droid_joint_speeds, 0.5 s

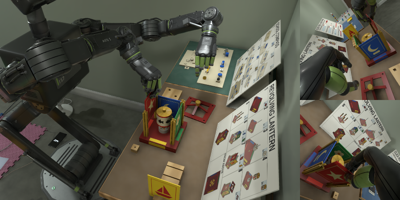R joints 124 10 -106 103 80 -87 88, 474 -9 976, 7 -24 -97, 100 -3 8, 0, tips 15 40 124, 24 53 126, 7 53 125, -10 43 56, -22 42 51. L joints 86 27 -47 42 103 -98 -66, 602 191 980, 1 -21 -98, -7 98 -21, 22, tips 15 -21 124, 15 -73 125, 7 -43 74, -10 -40 66, -22 -39 59. Torso joints 292. Base. Camera 747 -643 1540, -30 70 -65, 92 38 -2

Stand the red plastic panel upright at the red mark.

[-0.06, 0.00, -0.04, 0.04, -0.07, 0.02, 0.07, 1.00, 0.000, 0.000, 0.000, 0.000, 0.000, 0.000, 0.000, 0.000, 0.000, 0.000, 0.000, 0.000, 0.000, 0.000, 0.000, 0.00, 0.00, 0.00, 0.00, 0.00, 0.00, 0.00, 0.77, 0.000, 0.000, 0.000, 0.000, 0.000, 0.000, 0.000, 0.000, 0.000, 0.000, 0.000, 0.000, 0.000, 0.000, 0.000, 0.000, 0.000, 0.000, 0.000]
